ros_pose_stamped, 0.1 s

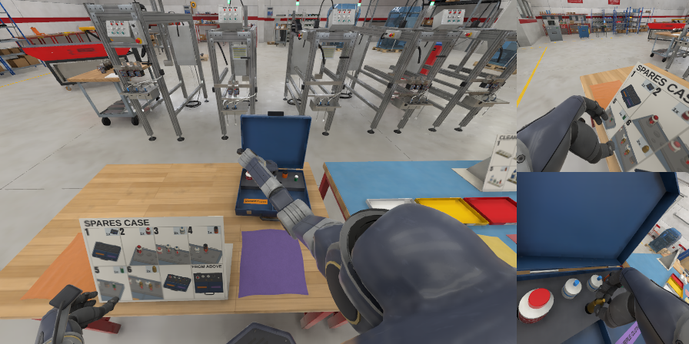R 631 -431 86, 6 -9 -99, 15 -98 10, 9, tips 15 35 124, 23 59 125, 6 60 124, -10 43 56, -22 42 51. L 381 216 208, 47 -33 -82, -57 -82 0, 39, tips 15 -20 124, 24 -74 126, 6 -74 125, -10 -40 66, -22 -39 59. Base. Head -32 42. Camera 104 -45 704, 63 -39 -67, -53 -85 0
right_pose: {position: {x: 0.6315, y: -0.4308, z: 0.0860}, orientation: {x: 0.996, y: 0.076, z: 0.025, w: 0.049}}
right_gripper: {position: 0.0089}
right_thumb: {thumb_x: 0.0153, thumb_y: 0.0352, thumb_z: 0.1238}
right_index: {index_x: 0.0233, index_y: 0.0588, index_z: 0.1250}
right_middle: {middle_x: 0.0061, middle_y: 0.0595, middle_z: 0.1244}
right_ring: {ring_x: -0.0101, ring_y: 0.0427, ring_z: 0.0556}
right_little: {little_x: -0.0219, little_y: 0.0417, little_z: 0.0507}
left_pose: {position: {x: 0.3806, y: 0.2156, z: 0.2083}, orientation: {x: 0.910, y: -0.285, z: 0.286, w: 0.090}}
left_gripper: {position: 0.0387}
left_thumb: {thumb_x: 0.0150, thumb_y: -0.0201, thumb_z: 0.1243}
left_index: {index_x: 0.0242, index_y: -0.0740, index_z: 0.1258}
left_middle: {middle_x: 0.0062, middle_y: -0.0735, middle_z: 0.1252}
left_ring: {ring_x: -0.0098, ring_y: -0.0403, ring_z: 0.0659}
left_little: {little_x: -0.0216, little_y: -0.0391, little_z: 0.0594}
base: {forward: 0.0000, left: 0.0000, turn_left: 0.000}
head: {pan: -0.560, tilt: 0.734}

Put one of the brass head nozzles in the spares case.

right_pose: {position: {x: 0.6326, y: -0.4313, z: 0.0860}, orientation: {x: 0.996, y: 0.076, z: 0.026, w: 0.048}}
right_gripper: {position: 0.0000}
right_thumb: {thumb_x: 0.0155, thumb_y: 0.0464, thumb_z: 0.1200}
right_index: {index_x: 0.0224, index_y: 0.0541, index_z: 0.1234}
right_middle: {middle_x: 0.0056, middle_y: 0.0523, middle_z: 0.1211}
right_ring: {ring_x: -0.0106, ring_y: 0.0422, ring_z: 0.0560}
right_little: {little_x: -0.0213, little_y: 0.0409, little_z: 0.0515}
left_pose: {position: {x: 0.3805, y: 0.2158, z: 0.2084}, orientation: {x: 0.910, y: -0.285, z: 0.287, w: 0.090}}
left_gripper: {position: 0.0389}
left_thumb: {thumb_x: 0.0147, thumb_y: -0.0206, thumb_z: 0.1243}
left_index: {index_x: 0.0242, index_y: -0.0741, index_z: 0.1258}
left_middle: {middle_x: 0.0061, middle_y: -0.0739, middle_z: 0.1251}
left_ring: {ring_x: -0.0099, ring_y: -0.0403, ring_z: 0.0654}
left_little: {little_x: -0.0214, little_y: -0.0391, little_z: 0.0594}
base: {forward: -0.0001, left: -0.0001, turn_left: 0.000}
